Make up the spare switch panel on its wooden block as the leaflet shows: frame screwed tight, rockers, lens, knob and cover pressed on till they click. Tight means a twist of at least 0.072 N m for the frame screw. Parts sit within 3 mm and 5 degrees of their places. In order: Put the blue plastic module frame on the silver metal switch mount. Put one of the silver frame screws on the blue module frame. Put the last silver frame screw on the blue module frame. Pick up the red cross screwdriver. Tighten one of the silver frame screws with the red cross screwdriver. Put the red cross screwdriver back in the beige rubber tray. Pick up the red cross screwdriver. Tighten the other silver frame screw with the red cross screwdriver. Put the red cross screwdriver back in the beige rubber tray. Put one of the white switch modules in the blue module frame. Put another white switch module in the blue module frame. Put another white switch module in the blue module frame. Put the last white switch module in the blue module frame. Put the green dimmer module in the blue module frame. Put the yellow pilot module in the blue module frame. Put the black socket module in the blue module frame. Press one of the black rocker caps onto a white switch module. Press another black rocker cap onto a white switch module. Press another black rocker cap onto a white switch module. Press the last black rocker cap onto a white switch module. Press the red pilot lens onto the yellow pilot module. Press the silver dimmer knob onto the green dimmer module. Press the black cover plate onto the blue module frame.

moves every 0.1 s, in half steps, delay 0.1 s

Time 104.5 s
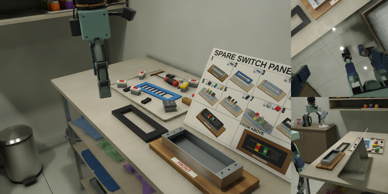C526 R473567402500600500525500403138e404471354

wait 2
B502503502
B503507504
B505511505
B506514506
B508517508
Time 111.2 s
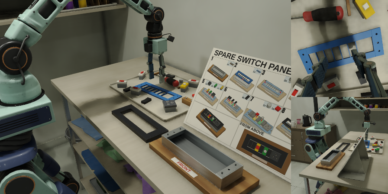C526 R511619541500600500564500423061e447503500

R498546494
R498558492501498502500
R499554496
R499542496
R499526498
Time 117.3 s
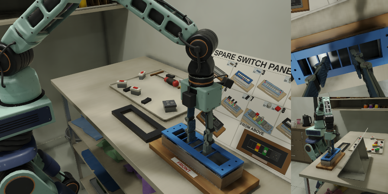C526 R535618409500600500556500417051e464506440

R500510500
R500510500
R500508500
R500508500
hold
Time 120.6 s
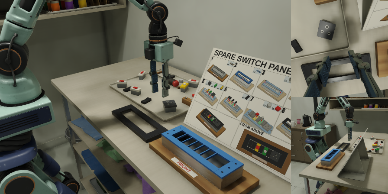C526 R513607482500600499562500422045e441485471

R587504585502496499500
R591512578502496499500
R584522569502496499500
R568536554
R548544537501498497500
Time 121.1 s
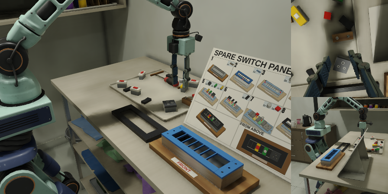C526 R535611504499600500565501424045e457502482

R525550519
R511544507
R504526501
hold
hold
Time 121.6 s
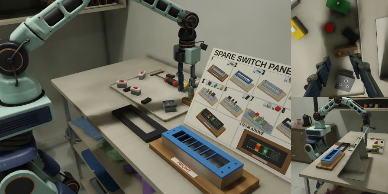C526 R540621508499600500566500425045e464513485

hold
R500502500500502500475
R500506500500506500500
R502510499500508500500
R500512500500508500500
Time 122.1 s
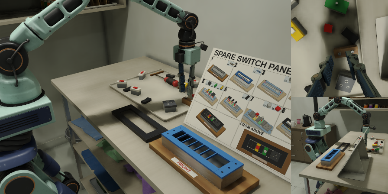C526 R540622507500600500564500423026e464513485

R500510500500508500500
R501510502500508500500
R501510502
R500512500
R500512500
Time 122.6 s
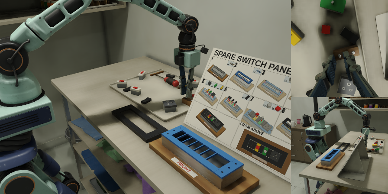C526 R540625508500600500559500419020e465514486

R500512500
R500512500
R500512500
R500510500
R500510500
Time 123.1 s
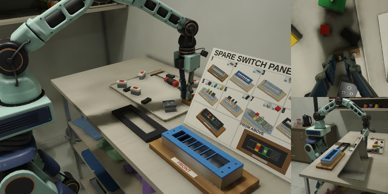C526 R540628507500600500559500419020e466516486

R500500500
hold
hold
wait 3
R500502500500500500486
hold
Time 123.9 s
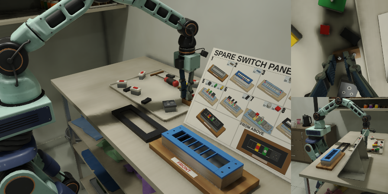C526 R540628508500600500559500419020e466516486

R500504500
hold
hold
hold
hold
R500486500
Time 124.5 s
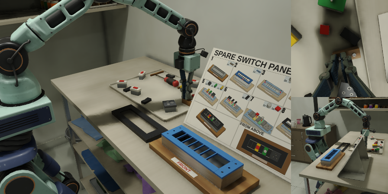C526 R540628507500600500559500419008e466516486

R499468498
R493446492
R482436483
R458436463
R433446442
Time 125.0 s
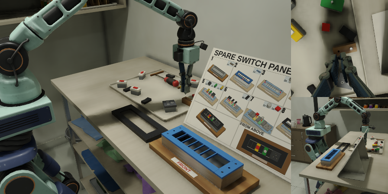C526 R539618506500600500559500419008e462509484

R418466428500502500500
R415484420
R419496413
R428500408
R445500396
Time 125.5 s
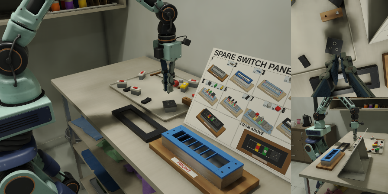C526 R518610487501600501558500419008e446489474

R468500388
R494502384499502503500
R517502383
R535500388498502501500
R546500388
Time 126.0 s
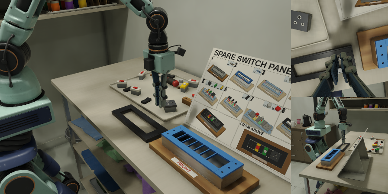C526 R512610457500600501558500418008e443485461

R555500392
R560500394
R561500398
R559500399499502498500
R561500396
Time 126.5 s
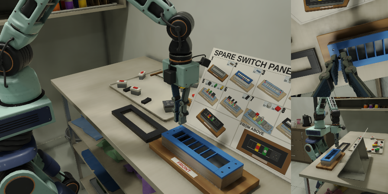C526 R526610428499600500557501418008e454494449

R560500394
R559500399
R559500399499502498500
R557502404
R549506417
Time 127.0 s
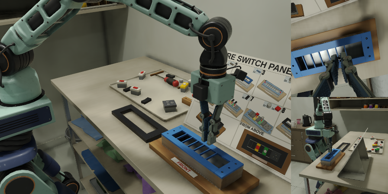C526 R543610400499600501556501417008e467513434

R537512440
R524518463
R511514482
R504504494
hold
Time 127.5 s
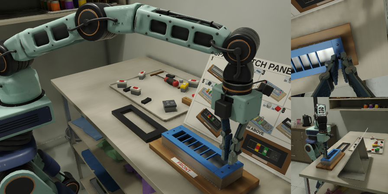C526 R551613385499600501556501417008e472532423

hold
hold
hold
R500502500
R502506499
R502510499
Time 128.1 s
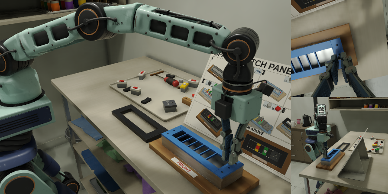C526 R551613385500600500556500417008e472532423

R503510501
R503510501
R502510499
R500512500
R500510500
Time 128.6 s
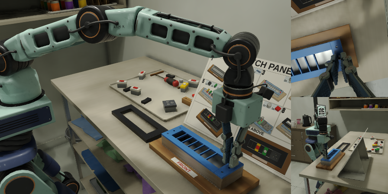C526 R552616385500600500556500417008e473534423

R500500500
hold
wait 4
R501502502
hold
hold
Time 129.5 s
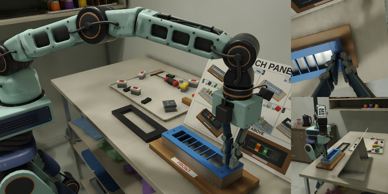C526 R552616385500600500556500417008e473534423

R501502502
hold
R498502501
hold
R497504499
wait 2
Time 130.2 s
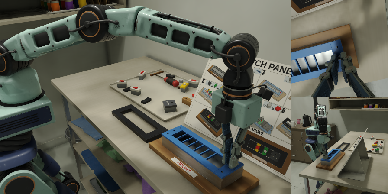C526 R551616386500600500556500417008e473533423

R499502496
hold
R501502496
hold
R504500499
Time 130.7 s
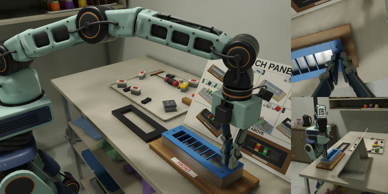C526 R551616385500600500556500417008e473534423

hold
R504500501
hold
hold
R500500500
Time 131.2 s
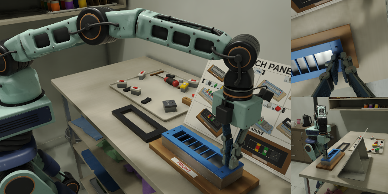C526 R552616386500600500556500417008e473535423

hold
hold
hold
R500502500
R500506500
R500508500
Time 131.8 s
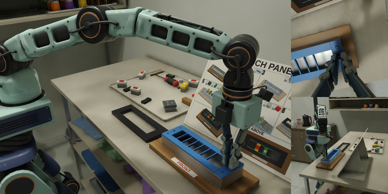C526 R551617386500600500556500417008e473534423

R500510500
R501508497
R500500500
hold
hold
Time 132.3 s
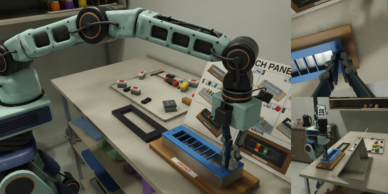C526 R551618386500600500556500417008e473534423

hold
hold
hold
R501500497500502500512
hold
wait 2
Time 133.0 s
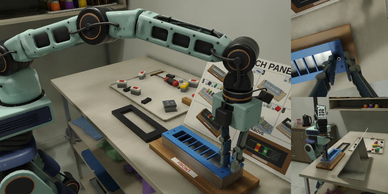C526 R551618385500600500555500417020e473534423

R500494500
R501480502
R495466510
R481460532
R466462555498498501526
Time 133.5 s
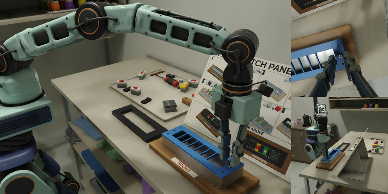C526 R551613387500600500555500417020e472531424

R449472582
R438486600
R432494606501498502500
R431500605
R431502605
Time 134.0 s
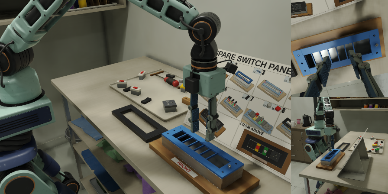C526 R536608411501600499556499417046e461503439

R430502607
R432500606
R431500605
R431502605501498502500
R433502604
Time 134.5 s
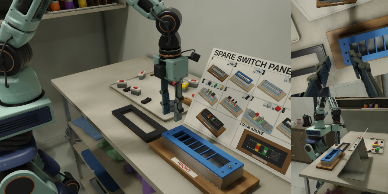C526 R517608439501600499556499417046e447488453

R438500607
R453500612
R483500615501498504500
R521500611
R561500596
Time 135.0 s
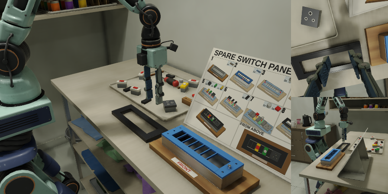C526 R506608469500600499558499418046e437482464

R586500583
R600502575502498499500
R602504568
R601510564
R593522558
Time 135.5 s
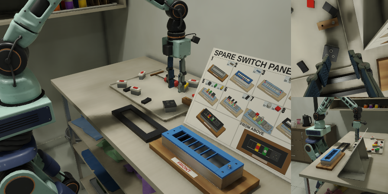C526 R530608491499600499558500419046e453495475

R577536549
R555544533
R531550517
R515546506
R504526501
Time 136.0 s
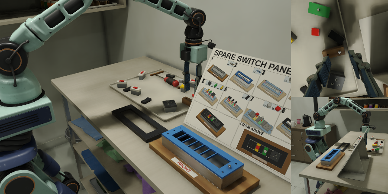C526 R545619501499600499559500419046e467514481

hold
R499498498
hold
hold
R500500500500500500474
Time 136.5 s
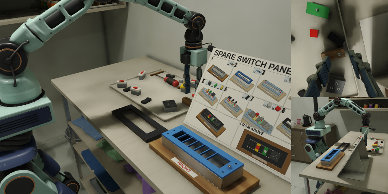C526 R546621500500600500559500419046e468515481

R500504500
R500508500
R498512501
R498512501
R498512501
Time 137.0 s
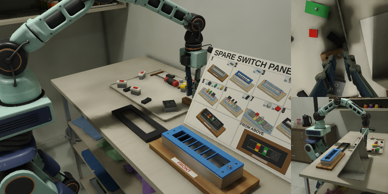C526 R545623500500600499559500419020e468516481

R500510500
R500510500
R500512500
R500512500
R500512500
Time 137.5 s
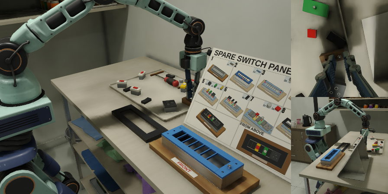C526 R545626500500600499559500419020e468517481

R500512500
R500512500
R500510500
R500500500
hold
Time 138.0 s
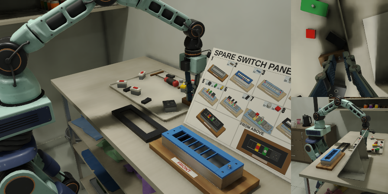C526 R545628500500600500559500419020e469518481

hold
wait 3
R500502500502500499486
hold
R501502497
hold
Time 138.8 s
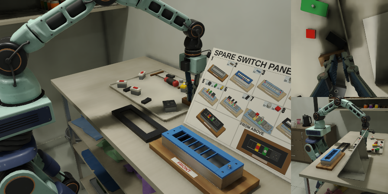C526 R545628500500600500559500419008e469518481

hold
hold
R500502500
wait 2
R500486500
R497468499
R491446492
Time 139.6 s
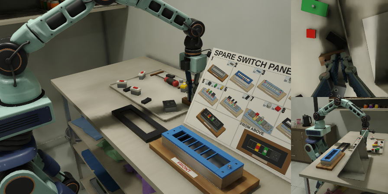C526 R545626500500600500559500419008e469517481

R479434482
R455436460
R430448441
R416468429499502503500
R411484422
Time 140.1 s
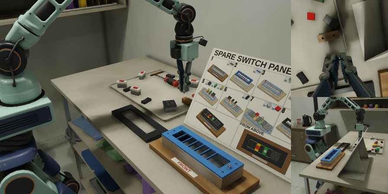C526 R534611490501600501558500419008e459501476

R415496414
R421500406
R439500396
R461500388498502501500
R491500381
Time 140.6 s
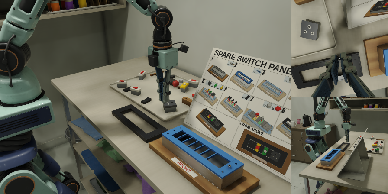C526 R514610465501600500557500418008e444486464

R515500384
R531502389
R532506399
R524512427500502500500
R515518457
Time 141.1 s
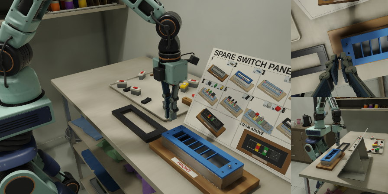C526 R518611436500600500557500418008e448488452

R509514482
R504506494
hold
hold
hold
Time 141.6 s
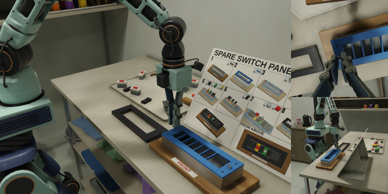C526 R520613432500600500556500417008e451491449

R500504500
R500508500
R500510500
R501510502
R501510502
R500510500
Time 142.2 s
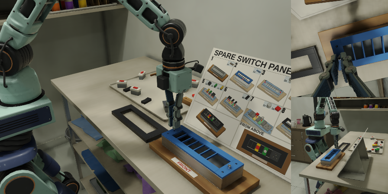C526 R520615432500600500556500417008e452492449

R500510500
R500510500
R500510500
R500510500
R500500500
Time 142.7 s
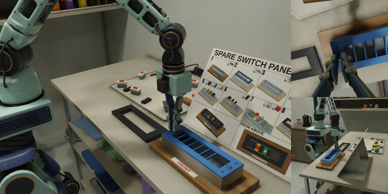C526 R520617432500600500556500417008e453493449

hold
hold
hold
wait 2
R502500499500500500512
hold
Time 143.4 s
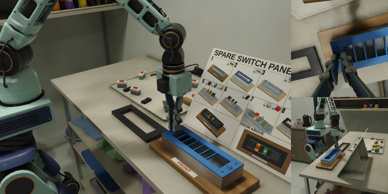C526 R520617432500600500556500417008e453493449

hold
hold
R498494501
R498480501
R497466511500498500500
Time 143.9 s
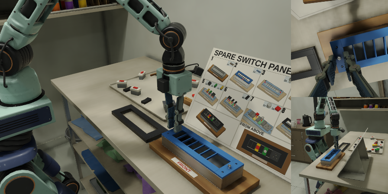C526 R520616432500600500556500417020e453492449

R493460538500494500500
R486466572500484500532
R482476600498466501500
R480488618498452501500
R478496625500452500500
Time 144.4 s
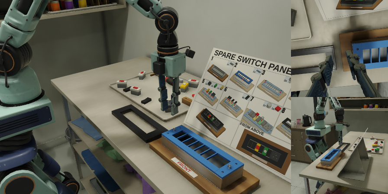C526 R517608449500600500570499429040e446487455

R478498625501454502500
R480498626501456502500
R485500627500458500500
R492500629502456499500
R499500626502454499500
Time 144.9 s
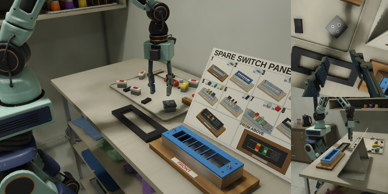C526 R512608483500600499593499464052e443485465

R507502624500456500500
R514502626501458502500
R524500625503458501500
R533500622502458499500
R540500617501458497500
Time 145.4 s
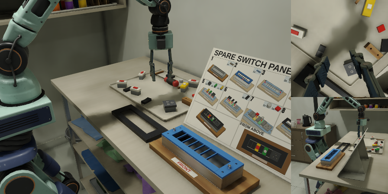C526 R516608517499600500600501505052e449492477

R544502620502456499500
R547506617502452499500
R546516607501456497500
R540526590501468497500
R530538566502480499500
